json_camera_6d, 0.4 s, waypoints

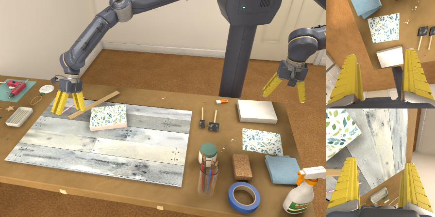R -428 20 1152, -15 96 23, -47 13 -87, 110. L 483 -45 1029, 1 76 65, -96 -17 22, 110. Camera 1607, -1 -76 -65
{"right": {"position": [-0.428, 0.020, 1.152], "rotation": [0.870, 0.240, -0.431, -0.469, 0.134, -0.873], "gripper": 0.110}, "left": {"position": [0.483, -0.045, 1.029], "rotation": [-0.276, 0.625, -0.730, -0.961, -0.169, 0.219], "gripper": 0.110}}

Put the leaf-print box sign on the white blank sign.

{"right": {"position": [-0.402, 0.014, 1.180], "rotation": [0.983, 0.174, -0.063, -0.136, 0.445, -0.885], "gripper": 0.110}, "left": {"position": [0.483, -0.045, 1.029], "rotation": [-0.276, 0.625, -0.730, -0.961, -0.170, 0.218], "gripper": 0.110}}
